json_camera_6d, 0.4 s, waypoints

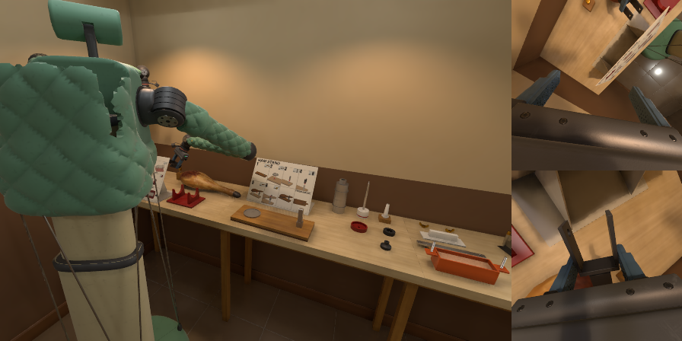R -582 -44 1675, -55 80 22, -66 -58 48, 58. L -763 -458 1620, -3 95 32, 5 32 -95, 110. Base. Camera 695, 3 -95 -32
{"right": {"position": [-0.582, -0.044, 1.675], "rotation": [-0.512, -0.121, -0.850, -0.657, -0.582, 0.479], "gripper": 0.058}, "left": {"position": [-0.763, -0.458, 1.620], "rotation": [0.998, 0.013, 0.058, 0.051, 0.323, -0.945], "gripper": 0.110}, "base": [0.000, 0.000, 0.000]}

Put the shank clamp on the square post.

{"right": {"position": [-0.480, -0.064, 1.596], "rotation": [-0.432, -0.522, -0.735, -0.411, -0.612, 0.676], "gripper": 0.042}, "left": {"position": [-0.762, -0.459, 1.619], "rotation": [0.998, 0.014, 0.058, 0.050, 0.323, -0.945], "gripper": 0.110}, "base": [0.000, 0.000, 0.000]}
